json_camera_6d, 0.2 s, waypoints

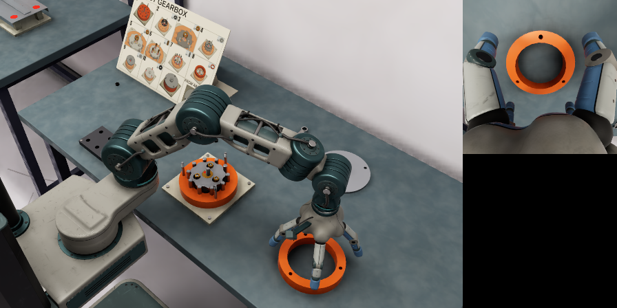R 202 224 1208, 0 69 72, 13 -72 69, 160, tips 0 -101 153, 101 0 153, 0 101 153, -101 0 153. Base. Camera 1966, 0 -69 -72
{"arm": {"position": [0.202, 0.224, 1.208], "rotation": [-0.991, -0.097, 0.090, 0.132, -0.716, 0.685], "gripper": 0.160, "thumb": [0.000, -0.101, 0.153], "index": [0.101, 0.000, 0.153], "middle": [0.000, 0.101, 0.153], "ring": [-0.101, 0.000, 0.153]}, "base": [0.000, 0.000, 0.000]}

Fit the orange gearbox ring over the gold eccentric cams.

{"arm": {"position": [0.201, 0.233, 1.217], "rotation": [-0.991, -0.096, 0.090, 0.131, -0.717, 0.685], "gripper": 0.160, "thumb": [0.000, -0.101, 0.153], "index": [0.101, 0.000, 0.153], "middle": [0.000, 0.101, 0.153], "ring": [-0.102, 0.000, 0.153]}, "base": [0.000, 0.000, 0.000]}
